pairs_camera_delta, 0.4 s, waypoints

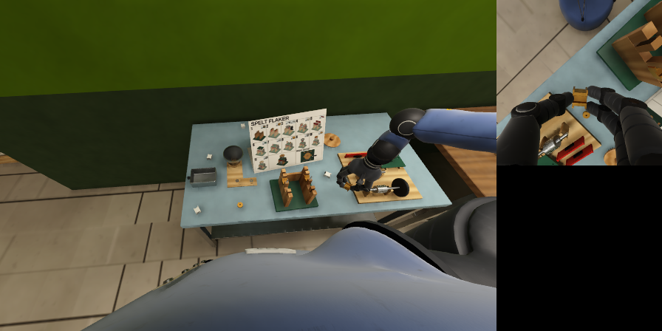R 453 87 824, 0 54 84, -77 -53 35, 20, tips 0 -21 177, 15 22 178, -15 22 178. Base. Camera 897, -1 -54 -84

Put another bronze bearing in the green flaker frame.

position x=-40 y=-27 z=-24 rotation rx=-0.3 ry=-8.1 rz=-12.7 grip=-15 thumb thumb_x=+0 thumb_y=+8 thumb_z=-3 index index_x=+0 index_y=-7 index_z=-2 middle middle_x=+0 middle_y=-7 middle_z=-2 | base forward=+0 left=+1 turn_left=+0.0
